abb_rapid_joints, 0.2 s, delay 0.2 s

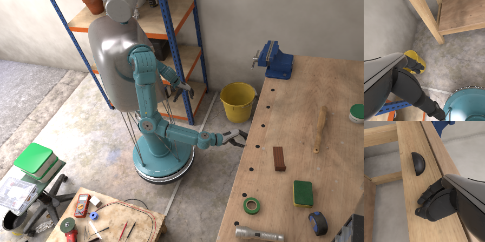R joints -11 9 40 86 100 -24 -121, 379 -553 750, 52 -52 -68, 85 22 49, 8, tips 15 35 125, 21 58 126, 4 57 125. L joints 19 5 -76 100 -7 -93 76, 244 -46 708, -28 0 -96, -96 0 28, 96, tips 15 12 123, 21 -106 124, 4 -106 125. Torso joints 310. Camera -51 -1260 1960, 13 64 -76, 90 -39 -17
T_ROB_R: MoveAbsJ [-11.2,8.8,40.2,86.5,99.7,-23.8,-121.4], vmax, fine, tool0;
T_ROB_R: g_MoveTo 7.9;
T_ROB_R: Set_thumb [14.7,35.0,124.6];
T_ROB_R: Set_index [21.3,58.3,125.7];
T_ROB_R: Set_middle [3.7,57.4,125.0];
T_ROB_L: MoveAbsJ [19.0,5.2,-76.2,100.3,-7.1,-93.1,75.7], vmax, fine, tool0;
T_ROB_L: g_MoveTo 96.0;
T_ROB_L: Set_thumb [15.2,11.9,123.1];
T_ROB_L: Set_index [21.2,-105.6,124.3];
T_ROB_L: Set_middle [4.1,-106.2,125.3];
Set_torso [310.3];

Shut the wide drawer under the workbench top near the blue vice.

T_ROB_R: MoveAbsJ [-1.3,9.6,44.8,75.5,104.9,-26.6,-131.2], vmax, fine, tool0;
T_ROB_R: g_MoveTo 11.8;
T_ROB_R: Set_thumb [14.7,34.8,124.7];
T_ROB_R: Set_index [21.3,58.5,125.8];
T_ROB_R: Set_middle [3.7,65.4,128.0];
T_ROB_L: MoveAbsJ [19.1,5.1,-76.2,100.1,-7.1,-93.1,75.7], vmax, fine, tool0;
